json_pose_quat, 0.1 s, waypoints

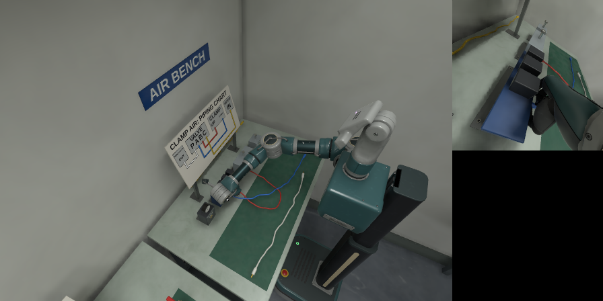R 518 98 30, 13 0 -99, -4 -100 -1, 0, tips 14 36 105, 19 56 108, 7 45 63, -10 43 56, -22 42 51. Base. Camera 124 609 1081, 41 -54 -74, -84 -54 -7
{"arm": {"position": [0.518, 0.098, 0.030], "rotation": [0.001, -0.998, 0.020, -0.067], "gripper": 0.000, "thumb": [0.014, 0.036, 0.105], "index": [0.019, 0.056, 0.108], "middle": [0.007, 0.045, 0.063], "ring": [-0.010, 0.043, 0.056], "little": [-0.022, 0.042, 0.051]}, "base": [0.000, 0.000, 0.000]}

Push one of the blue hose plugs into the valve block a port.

{"arm": {"position": [0.518, 0.097, 0.030], "rotation": [0.000, -0.998, 0.017, -0.066], "thumb": [0.020, 0.053, 0.096], "index": [0.023, 0.038, 0.096], "middle": [0.007, 0.044, 0.064], "little": [-0.021, 0.041, 0.051]}}
